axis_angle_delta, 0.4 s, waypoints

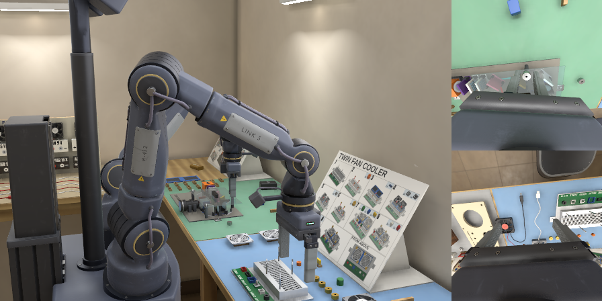R 360 -369 161, 0 0 -100, 0 100 0, 110. L 490 442 64, 0 0 -100, -19 -98 0, 27. Base. Camera -62 -1230 605, 29 93 -21, 95 -30 0

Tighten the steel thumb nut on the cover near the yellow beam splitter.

right position: 0.0 0.0 0.0
left position: 0.0 0.0 -0.1; rotation: 0.00 0.01 1.00 18.5; gripper: 0.0
base: 0.0 0.0 0.0
